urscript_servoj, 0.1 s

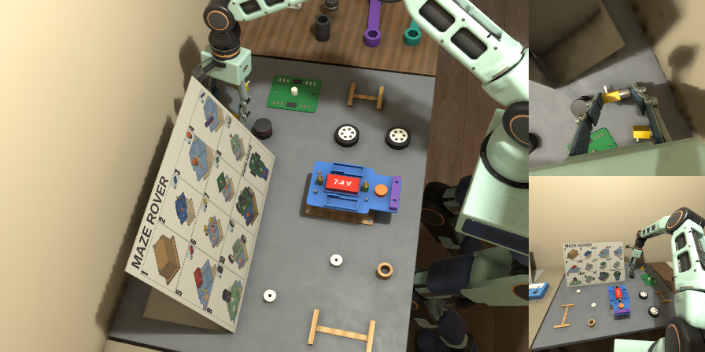R joints 14 57 28 66 -15 60 -78, 663 55 42, 1 18 -98, 100 -4 0, 62. Torso joints 305. Base. Camera 148 757 1140, 28 -44 -85, -90 -42 -8
servoj([0.2499, 0.9930, 0.4916, 1.1580, -0.2641, 1.0501, -1.3678])
rq_move(141)
set_torso([0.305])
set_base([0.000, 0.000, 0.0000])

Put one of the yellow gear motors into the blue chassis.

servoj([0.2673, 0.9463, 0.4948, 1.1815, -0.2494, 1.0688, -1.3511])
rq_move(156)
